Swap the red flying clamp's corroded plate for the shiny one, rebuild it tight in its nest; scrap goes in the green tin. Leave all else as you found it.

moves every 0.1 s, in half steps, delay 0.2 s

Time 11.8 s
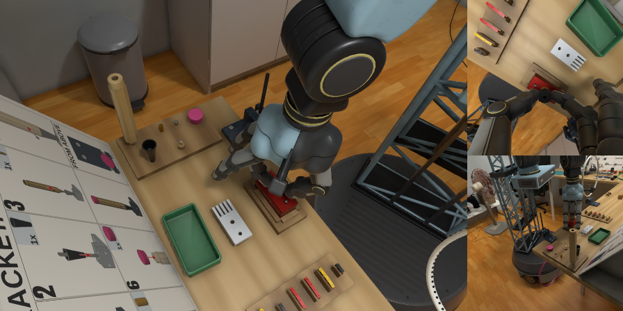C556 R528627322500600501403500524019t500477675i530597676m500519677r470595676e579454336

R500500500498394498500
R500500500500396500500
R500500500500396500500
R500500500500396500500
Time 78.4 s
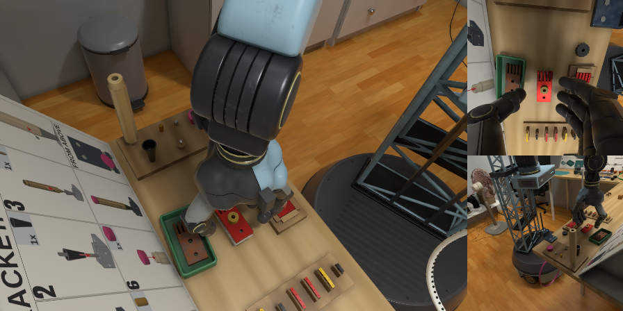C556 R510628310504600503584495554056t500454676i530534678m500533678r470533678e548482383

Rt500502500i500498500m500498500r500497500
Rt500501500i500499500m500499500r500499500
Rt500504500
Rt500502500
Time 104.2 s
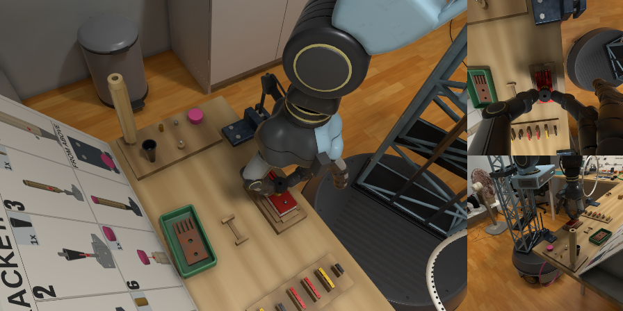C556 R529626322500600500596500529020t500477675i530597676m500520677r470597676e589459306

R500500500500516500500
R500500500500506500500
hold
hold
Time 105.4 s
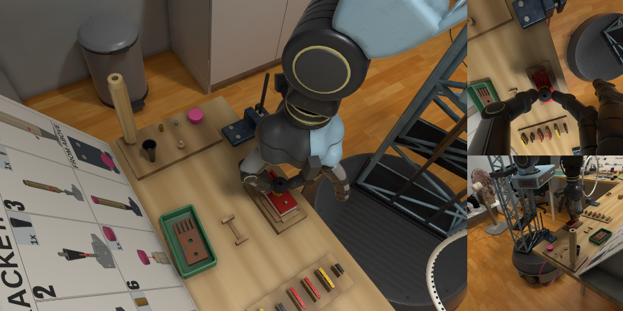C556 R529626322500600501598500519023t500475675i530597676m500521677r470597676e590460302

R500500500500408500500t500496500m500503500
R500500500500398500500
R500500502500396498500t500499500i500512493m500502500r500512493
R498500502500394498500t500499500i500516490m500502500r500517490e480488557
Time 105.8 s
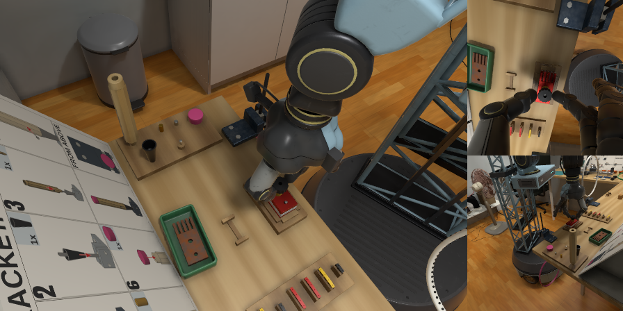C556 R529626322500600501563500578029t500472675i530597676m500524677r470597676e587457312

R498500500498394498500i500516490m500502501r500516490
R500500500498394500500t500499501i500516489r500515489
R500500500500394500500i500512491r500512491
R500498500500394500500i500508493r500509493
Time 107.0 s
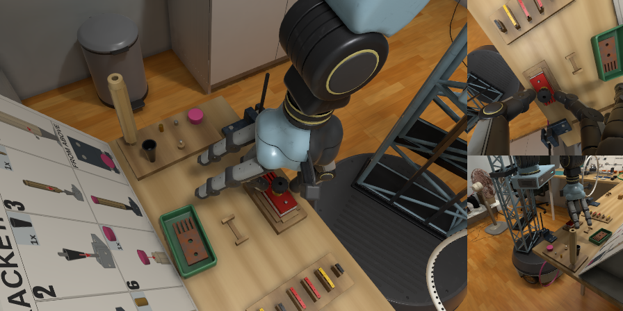C556 R528626321500600501400500490033t500470676i530624657m500527678r470624657e578454339

R500500500500394500500
R502500500500394498500
R500500500500396498500
R500500502500396500500
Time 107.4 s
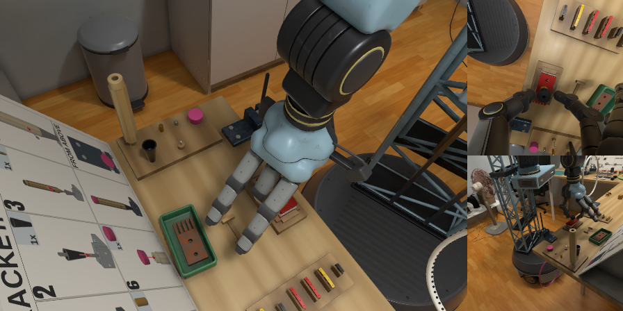C556 R529626321500600501439500420033t500470676i530624657m500527678r470625657e575455348

R502500500500394500500e482510555
R502500500500394498500
R500502502500396498500
R500500500498396500500
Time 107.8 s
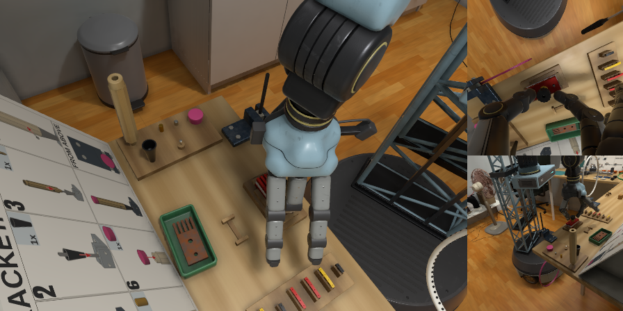C556 R529626321500600501526501403033t500470676i530624657m500527678r470625657e571457362

R502500500498398500500
R500500502500402500500
R502502502500404500500
R502500500500404498500
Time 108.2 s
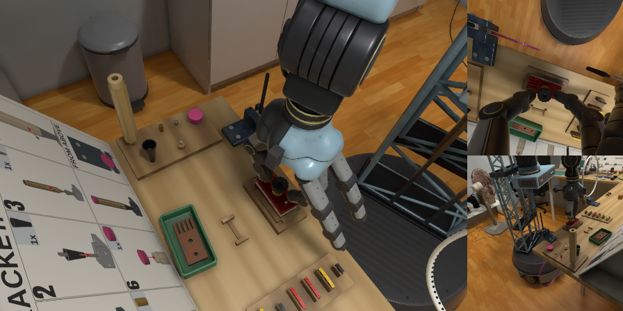C556 R529626322499600500587501450033t500470676i530624657m500527678r470625657e567461373

R500500502500404498500
R498502500500404500500e482528553
R500502500500406500500
R500500500500412500500
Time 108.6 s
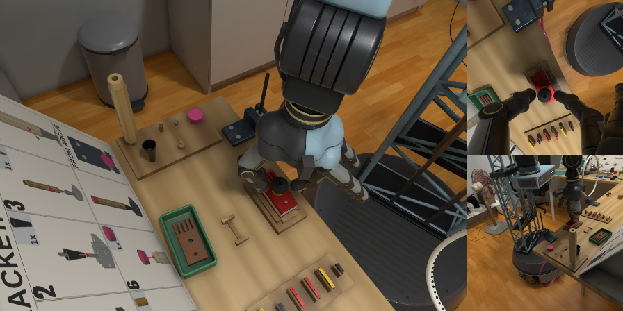C556 R529626322500600500598500522033t500470676i530624657m500527678r470625657e564466384

R500500500500430500500
R502500500500450500500e491518530
R500500500500470500500
R500500500500484500500
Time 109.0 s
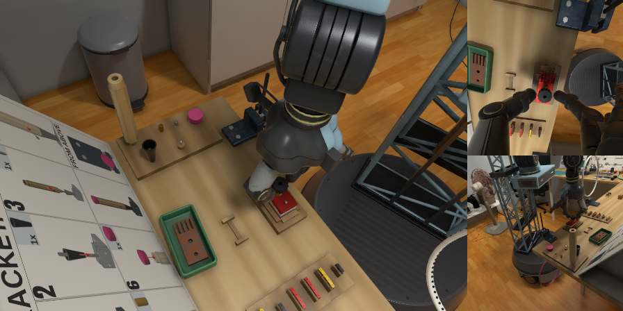C556 R529626322500600501572500569033t500470676i530624657m500527678r470625657e561471392

hold
hold
Rt500501500m500499500
Rt500504500m500496500
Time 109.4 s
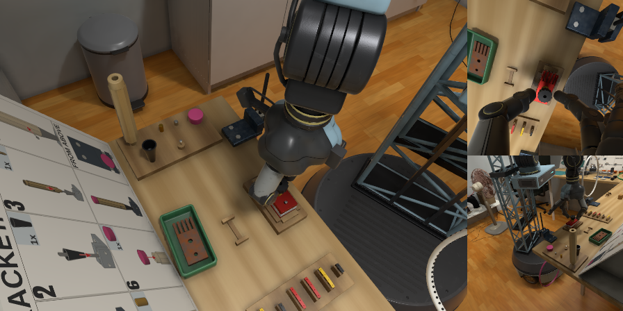C556 R529626322500600501567500574033t500470676i530624657m500527678r470625657e561472393

R500500500500504500500t500508500m500494500
R500500500500512500500t500505500
R500500500500520500500t500506500m500494500
R502500500500534500500t500501500m500498500
R502500500500550500500t500504499i500498502m500494498r500498501
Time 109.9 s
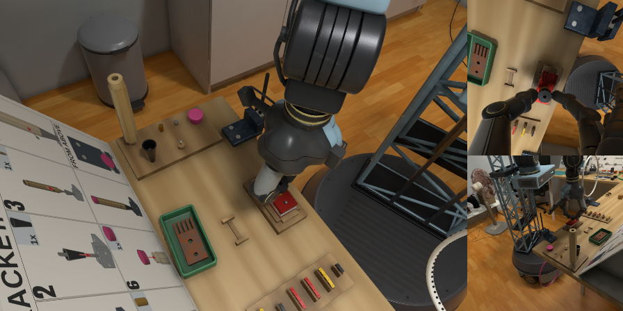C556 R529626322500600501571500570023t500476676i530624657m500522678r470625657e561471392

R500500500500568500500t500508497i500495504m500489495r500495505
R500500500500584500500t500511496i500493506m500485494r500493506
R500500500500594500500i500492506m500486495r500492506e514474455
R502500500500596500500t500511496i500492506m500486495r500492506
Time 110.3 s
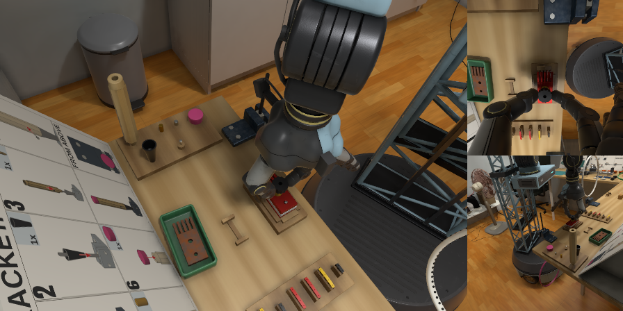C556 R529626322500600500594500533020t500477676i530621659m500520678r470622659e563467384

R500500500500596500500i500492506r500492506
R500500498500596500500i500492505r500492505
R500500498500598500500t500510497i500492505r500492505e516480451
R500500498500600500500i500492505r500492505
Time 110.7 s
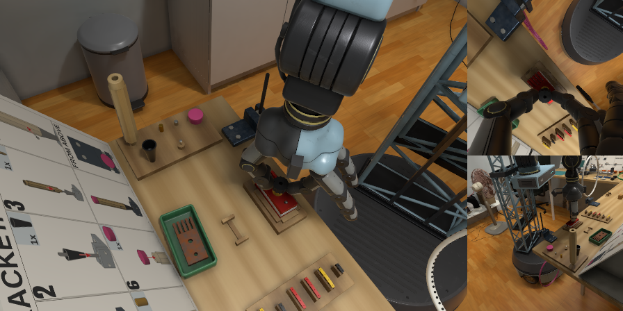C556 R529627322500600500592500462019t500477676i530612667m500520678r470612667e567461373

R500498498502600500500i500492505r500492505
R500498498502602500500i500492504r500492504
R500500498500606500500i500491504e516488455
R500500500500606502500
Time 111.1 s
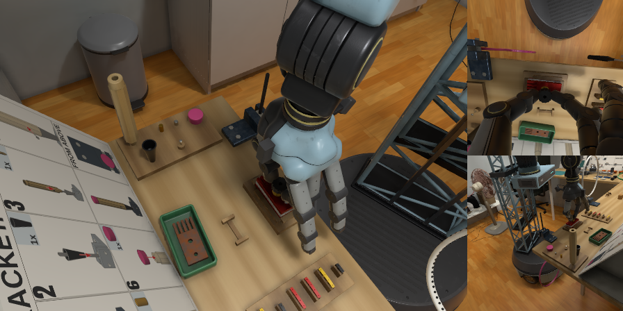C556 R529626321500600500540500408019t500477676i530602673m500520678r470602673e570458362

R500500500500606500500i500496502r500496502
R500500498500606500500
R500500500500606500500
R500500500500606500500
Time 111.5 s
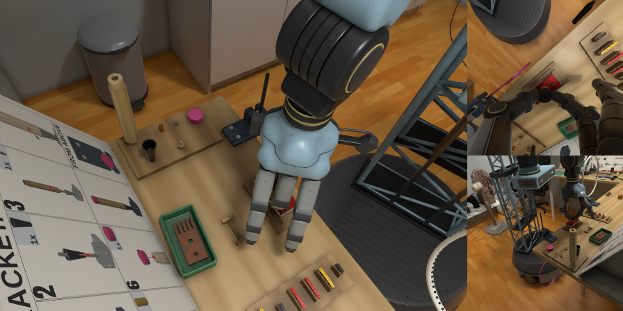C556 R529627321500600500460500408019t500477676i530595676m500520678r470596676e574455352

R500500500500606500500
R500500500502606500500e510496458
R500500500502606500500
R500500500500606500500
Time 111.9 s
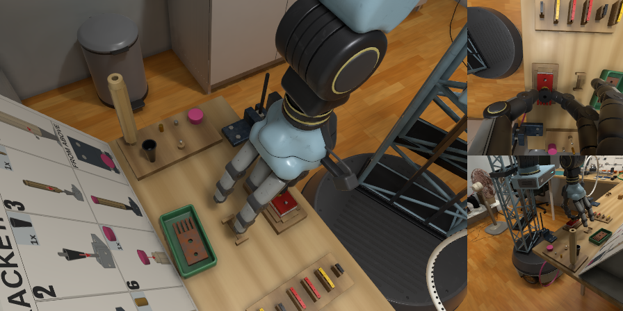C556 R528627321500600500410500457019t500477676i530594676m500520678r470594677e576455345

R500500500500606502500
R500500500500606502500
R500500500500606500500
R500500502500606500500
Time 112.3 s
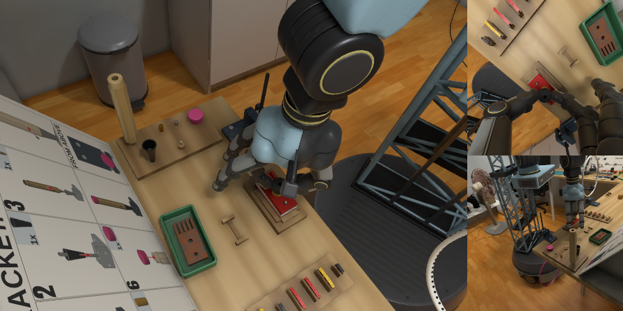C556 R528627321500600500407500536019t500477676i530594676m500520678r470594677e578454336

R502500500502606500500
R502500500502606500500
R500500500500606502500e514506459
R500500500500606502500
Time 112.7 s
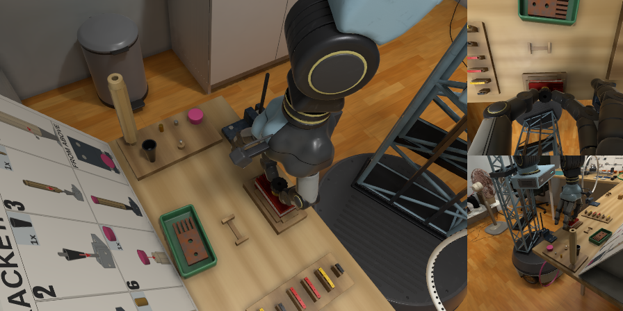C556 R528627322501600500472500596019t500477676i530594676m500520678r470594677e582455323

R502500500500606500500
R502500498500606500500
R500500500502604500500
R500500500502602500500
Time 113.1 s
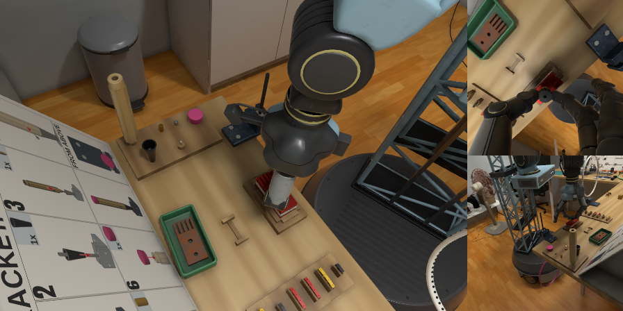C556 R529627322500600500551500586019t500477676i530594676m500520678r470594677e586457314

R500500498500596500500e514514457
R500500500500576502500
R500500500500552500500
R502500500500530500500
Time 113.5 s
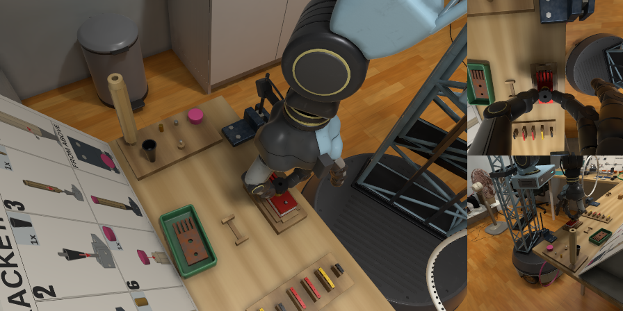C556 R529627322500600500596500528019t500477676i530594676m500520678r470594677e589460304

R500500500500516500500
hold
hold
R500500500500500500500
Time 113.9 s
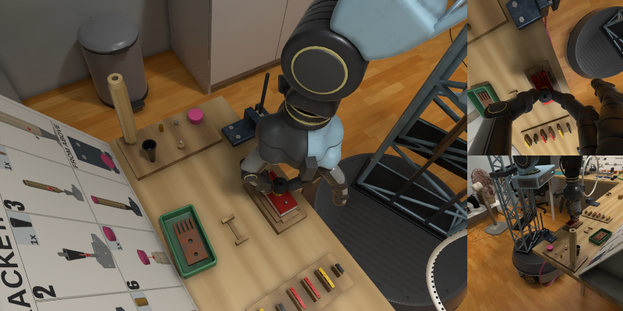C556 R529627322500600500600500507019t500477676i530594676m500520678r470594677e589461301

hold
Rt500507498m500490497
R502500500500498500500t500502499m500497499
R500500500500494500500t500499500m500501500
R500500500500490500500
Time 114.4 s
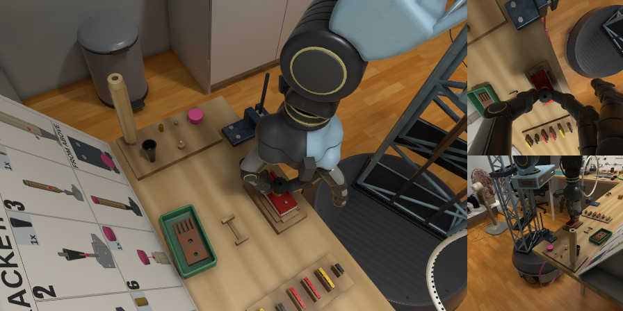C556 R529627322500600500600500508020t500477676i530594676m500520678r470594677e589461301

R500500500500482500500t500499500m500501500
R500500500500464500500m500501500
R500500502500446500500t500497500m500503500
R500500502500424500500t500494500i500511494m500506500r500511494
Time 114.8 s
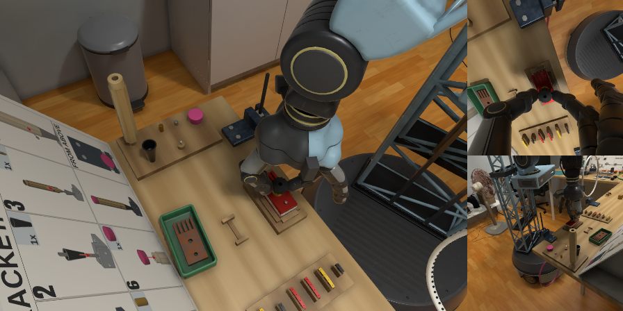C556 R529627322500600500598500519023t500475676i530594676m500522678r470594677e589460304

R500500500500406500500t500495500i500520489r500517491
R500500500500398500500t500497500i500520488m500503500r500517490
R500500502500396500500i500515490r500516489e482486555
R498500502500394500500i500511492r500514489
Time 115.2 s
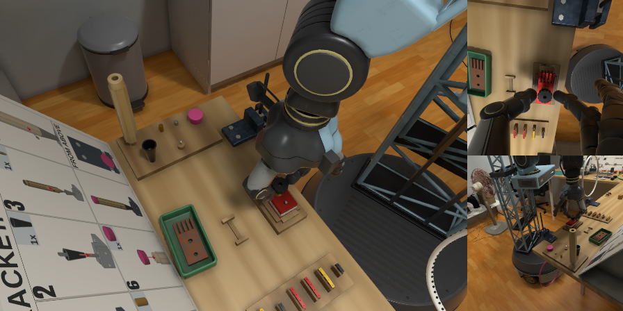C556 R529627322500600500569500573033t500470676i530608669m500527678r470607670e586458312

R498498500500394500500i500508494r500511491
R500498498500394498500i500506495
R500498498500394498500
R498500500498394500500r500502499
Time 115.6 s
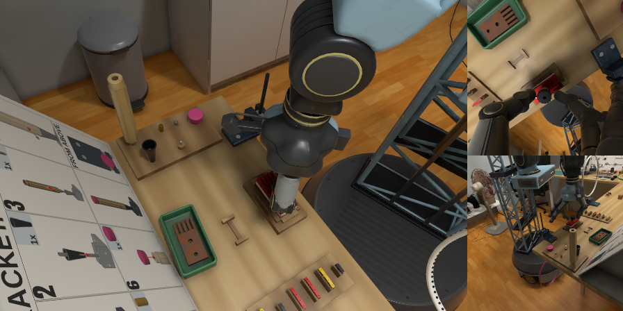C556 R528627322500600501505499600034t500470676i530621660m500528678r470621660e583456320

R500500500498394500500
R500500500500394498500
R500500500500394498500
R500500500500396500500e484498551
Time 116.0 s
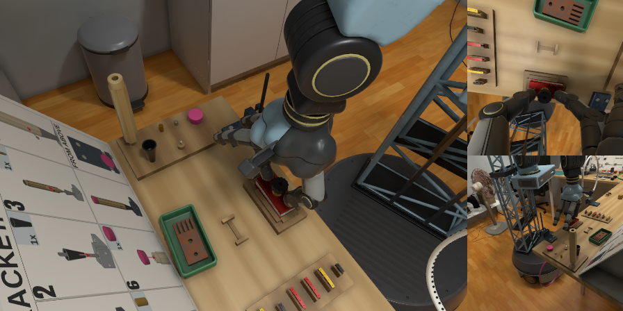C556 R528627322500600500430499572034t500470676i530624657m500528678r470625656e580454330

R500498500500396500500
R500498500500394498500
R500500498500394498500
R500500500498396498500
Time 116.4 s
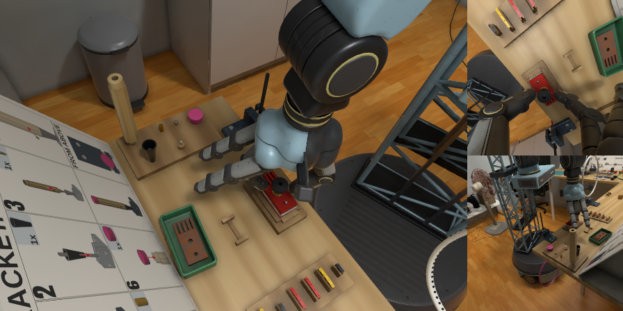C556 R528627321500600501401500488034t500470676i530624657m500528678r470625657e577454342

R502500500498396500500
R502500500500394500500
R502500498500394500500
R500500500500394498500
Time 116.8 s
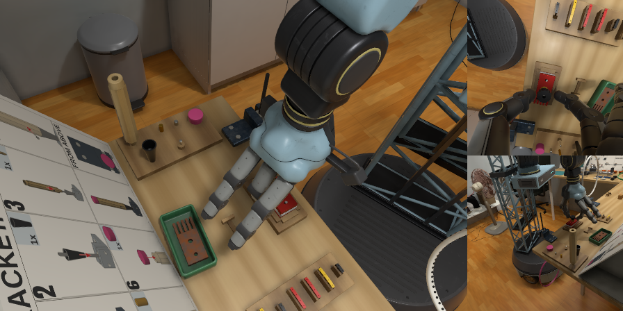C556 R529627321500600500440500420034t500470676i530624657m500528678r470625657e574455351

R500502502500394498500
R500502500500394500500e482514555
R502500500500396500500
R500498500500398500500
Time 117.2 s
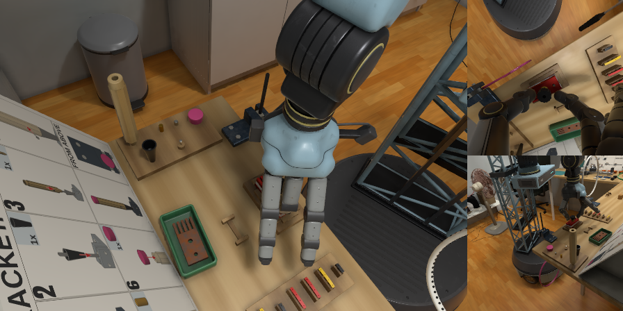C556 R529627321500600501518501402034t500470676i530624657m500528678r470625657e570458362

R500500500500398498500
R500500500500400498500
R502500502498404500500
R502500502498404500500
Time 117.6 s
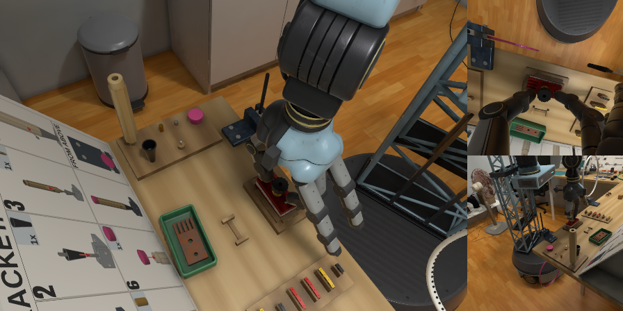C556 R529627321500600501583500444034t500470676i530624657m500528678r470625657e567462373

R500502502500404500500e480528555
R498502502500406500500
R500500500500408500500
R500500500500414500500
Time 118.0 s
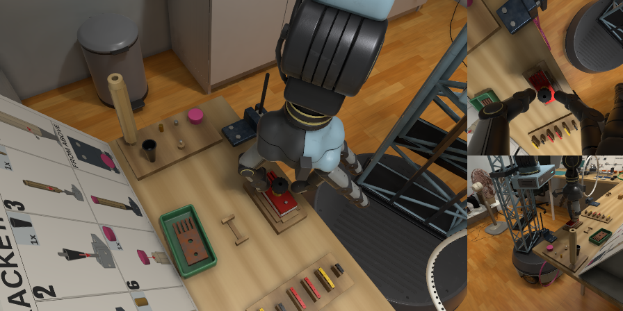C556 R529627322500600500599500514034t500470676i530624657m500528678r470625657e563467385

R500500500500432500500
R500500500500452500500
R500500500500470500500
R502500500500484500500
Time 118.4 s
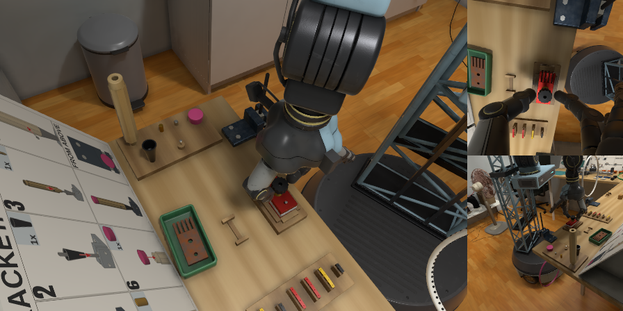C556 R529627322500600500574500567034t500470676i530624657m500528678r470625657e561471392

hold
hold
hold
R500500500500502500500t500502500m500499500
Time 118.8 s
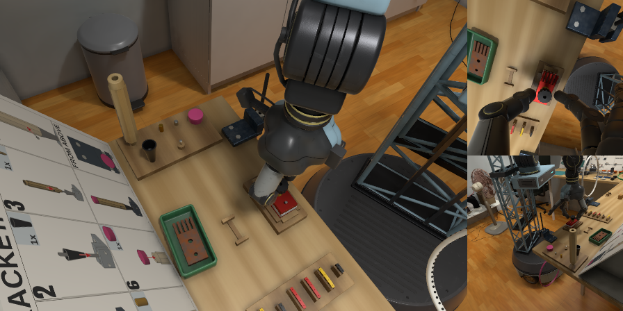C556 R529627322500600500567500575034t500470676i530624657m500528678r470625657e561472393

R500500500500504500500t500505500m500495500e498504504
R500500500500510500500t500506500m500492500
R500500500500520500500t500506500m500495500
R500500498500534500500t500506500m500494500
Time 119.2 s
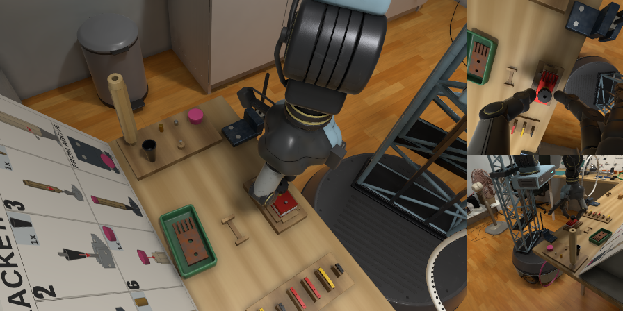C556 R529627322500600500568500573029t500473676i530624657m500525678r470625657e560472393

R502500498500550500500t500502499m500498499
R502500500500570500500t500504498i500498502m500493497r500499501
R500500500500586500500t500507497i500494505m500488495r500495504
R500500498500592500500t500510496i500493506m500485494r500492507e514476457
